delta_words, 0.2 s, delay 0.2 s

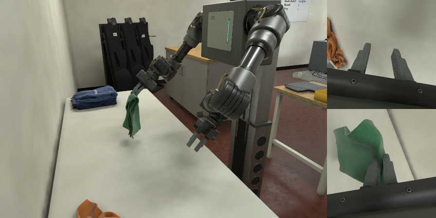R -165 361 1161, -73 66 -18, -68 -74 2, 8. L 122 535 898, -61 76 -21, 72 65 25, 40. Base. Camera 1446, -1 36 93, 100 2 0

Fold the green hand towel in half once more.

R left 31 up 2 away 61 tipaway 1 ccw 3 tipleft 3 close 3 L right 0
